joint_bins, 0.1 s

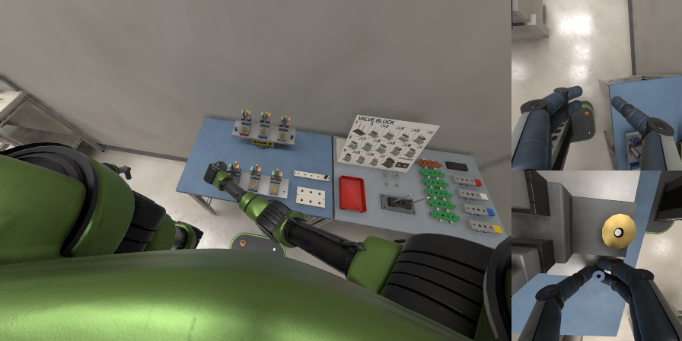R joints -59 30 47 -36 -54 -115, 428 260 70, -1 0 -100, -98 -18 1, 4, tips 0 -12 145, 12 9 146, -12 9 146. L joints 79 0 133 47 -109 111, 237 570 337, 11 23 -97, 98 -19 7, 41, tips 0 30 145, 12 -29 146, -12 -29 147. Torso joints 837. Base. Camera 93 15 962, 43 8 -90, 19 -98 0

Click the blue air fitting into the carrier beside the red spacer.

128 127 130 128 127 127 0 128 128 128 128 128 128 128 128 128 128 128 128 128 128 128 84 128 128 128 128 128 128 128 128 128 128 128 128 128
